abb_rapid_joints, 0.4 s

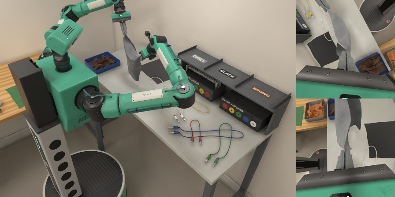R joints 103 43 -83 109 120 -65 -23, 521 -44 1092, -2 65 -76, 100 0 -2, 2. L joints 116 40 -82 95 121 -99 -71, 538 145 1189, -1 -26 -97, -71 68 -17, 2. Torso joints 543. Base. Camera -333 -1076 1891, 51 58 -64, 75 -66 0
T_ROB_R: MoveAbsJ [102.7,42.8,-82.7,109.2,120.3,-64.6,-23.4], vmax, fine, tool0;
T_ROB_R: g_MoveTo 1.7;
T_ROB_L: MoveAbsJ [116.5,39.6,-82.4,95.0,121.5,-98.7,-71.5], vmax, fine, tool0;
T_ROB_L: g_MoveTo 1.7;
Set_torso [542.8];
Set_base [0.0,0.0,0.0];

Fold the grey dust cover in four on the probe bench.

T_ROB_R: MoveAbsJ [107.1,37.5,-84.3,101.8,119.5,-73.5,-22.3], vmax, fine, tool0;
T_ROB_R: g_MoveTo 0.0;
T_ROB_L: MoveAbsJ [115.9,40.8,-84.9,93.0,120.2,-97.8,-61.0], vmax, fine, tool0;
T_ROB_L: g_MoveTo 0.5;
